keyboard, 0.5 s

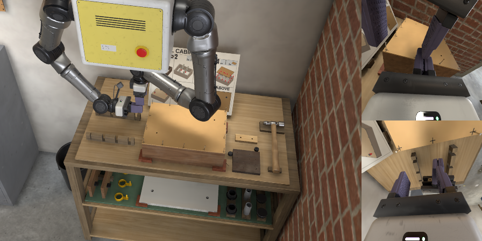R -113 1218 1287, 0 100 -2, -11 -2 -99, 61. L -117 1249 1249, 99 0 -11, -11 -17 -98, 1. Base. Camera 1416, 4 73 69, 100 -5 0

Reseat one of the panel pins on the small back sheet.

R> x1 L> a1 r1 s6 k3 x1
